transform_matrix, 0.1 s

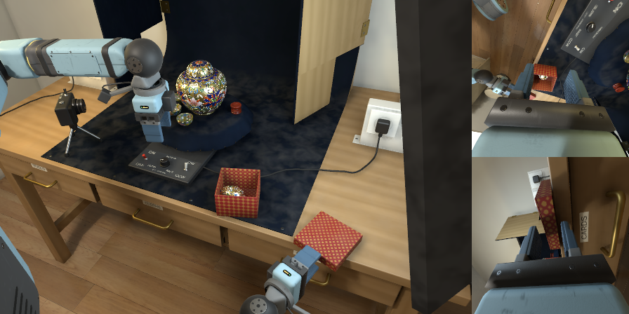R 618 156 9, 90 43 0, 0 0 -100, 37. L 380 476 230, 0 0 -100, 47 88 0, 54. Camera 323 -236 691, 25 74 -63, 93 -35 -4
right matrix: 0.430 -0.005 0.903 0.618 -0.903 -0.001 0.430 0.156 -0.001 -1.000 -0.005 0.009; gripper: 0.037
left matrix: -0.884 0.468 -0.002 0.380 0.468 0.884 -0.002 0.476 0.001 -0.002 -1.000 0.230; gripper: 0.054

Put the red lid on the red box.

right matrix: 0.429 -0.006 0.903 0.627 -0.903 -0.003 0.429 0.160 0.000 -1.000 -0.006 0.009; gripper: 0.035
left matrix: -0.883 0.468 -0.002 0.380 0.468 0.883 -0.002 0.476 0.000 -0.003 -1.000 0.230
